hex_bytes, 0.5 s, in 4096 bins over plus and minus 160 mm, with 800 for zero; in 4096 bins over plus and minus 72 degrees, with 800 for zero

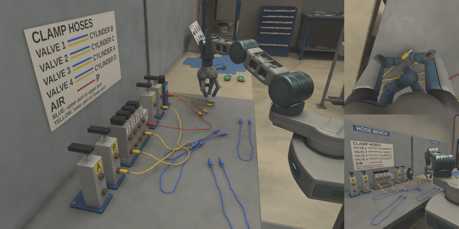R 195 551 1310, 6 100 -4, -56 0 -83, 17, tips 0 -18 158, 36 0 158, 0 18 158, 23 0 99. Base. Camera 606, 0 46 89, 100 1 0

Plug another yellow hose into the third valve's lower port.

800801868800800800E4B800800800816800803800800800800800800800800800
